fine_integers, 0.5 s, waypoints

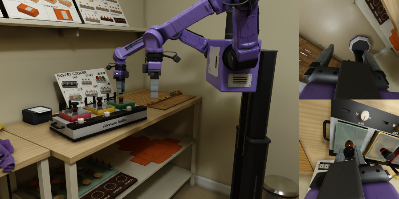R 634 -150 176, 0 0 -100, 32 95 0, 32. L 441 341 271, 0 0 -100, 0 -100 0, 94. Base. Camera 455 1291 472, 0 -97 -24, -100 -1 1
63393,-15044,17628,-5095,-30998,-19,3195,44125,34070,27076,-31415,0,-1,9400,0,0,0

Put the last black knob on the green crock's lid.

63444,-15015,15486,-5097,-31004,-26,2198,44128,34052,27079,-31410,-1,3,9400,0,0,2
